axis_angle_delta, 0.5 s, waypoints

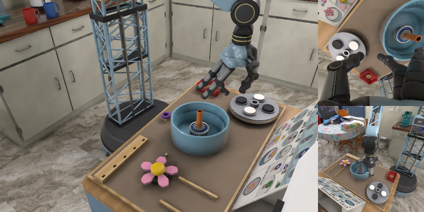R 797 -204 164, 0 0 -100, -59 -81 0, 36, tips 0 -32 175, 30 120 161, 0 28 177, -30 119 162. Camera 1179 -950 666, -59 57 -58, 71 70 -4

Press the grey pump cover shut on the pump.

position: -1.9 -7.1 1.0; rotation: -0.01 1.00 0.00 0.1; gripper: 3.2; thumb: 0.0 0.2 0.0; index: 0.0 0.4 -0.4; middle: 0.0 -0.1 0.0; ring: 0.0 0.5 -0.4
